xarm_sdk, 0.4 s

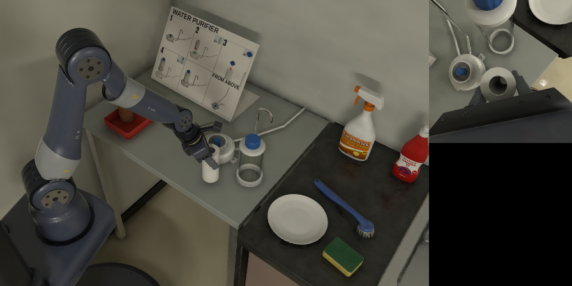R 416 -298 106, 29 -35 -89, -77 -64 0, 52. Camera -407 -650 1109, 64 27 -72, 39 -92 1
arm.set_servo_cartesian([415.6, -298.1, 106.3, -179.9, -26.8, -50.2])
arm.set_gripper_position(403)

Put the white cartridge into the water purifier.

arm.set_servo_cartesian([462.8, -286.8, 167.9, -179.9, -26.6, -45.9])
arm.set_gripper_position(329)
